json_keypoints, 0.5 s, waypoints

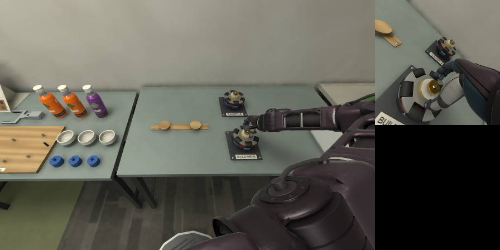R 361 -512 108, 0 0 -100, 86 -52 0, 54, tips 11 4 104, 20 70 105, 5 71 105, -8 34 54, -18 33 50. Base. Head -31 50. Camera 117 -43 689, 55 -33 -77, -51 -86 0
{"arm": {"points": [361.0, -511.6, 227.5, 329.5, -492.4, 107.4, 393.2, -530.8, 107.6], "thumb": [11.0, 3.7, 104.4], "index": [20.1, 70.4, 105.4], "middle": [5.0, 71.0, 105.1], "ring": [-8.3, 34.5, 53.9], "little": [-18.4, 32.9, 49.9]}, "base": [0.0, 0.0, 0.000], "head": [-0.537, 0.874]}

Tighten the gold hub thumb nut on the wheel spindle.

{"arm": {"points": [342.1, -487.9, 313.2, 311.7, -469.7, 193.2, 372.8, -506.5, 193.3], "thumb": [12.0, 7.9, 104.1], "index": [20.2, 70.4, 105.4], "middle": [5.8, 71.5, 105.0], "ring": [-8.3, 33.4, 55.5], "little": [-18.2, 32.9, 49.9]}, "base": [0.2, 0.1, 0.000]}
